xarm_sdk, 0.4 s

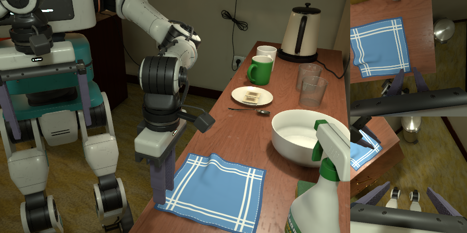R 441 3 967, 0 0 -100, 0 -100 0, 128. L 595 189 852, 0 0 -100, 71 -70 0, 32. Camera 1045 34 1315, -80 32 -51, 37 93 0
right.set_servo_cartesian([440.5, 2.7, 966.8, -180.0, 0.0, 0.0])
right.set_gripper_position(850)
left.set_servo_cartesian([594.5, 189.1, 852.5, -179.8, 0.1, 45.6])
left.set_gripper_position(212)

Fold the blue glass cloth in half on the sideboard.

right.set_servo_cartesian([440.5, 2.8, 966.9, -180.0, 0.0, 0.0])
left.set_servo_cartesian([595.8, 187.5, 818.3, -179.9, 0.0, 45.6])
